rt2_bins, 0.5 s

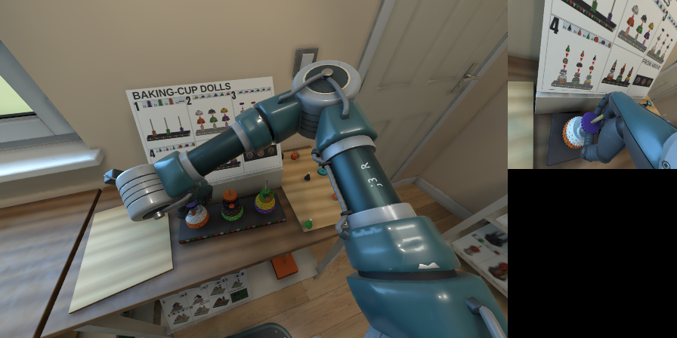R 450 76 873, 5 9 -99, 85 -53 -1, 22, tips 17 21 106, 17 72 108, 6 44 67, -10 42 60, -21 41 54. Base. Head -14 43. Camera 133 -22 1280, 71 -18 -68, -25 -97 0

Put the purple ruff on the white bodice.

0 128 127 128 128 128 128 190 128 126 129 128 131 129 128 128 128 128 128 128 128 128 128 128 128 128 128 128
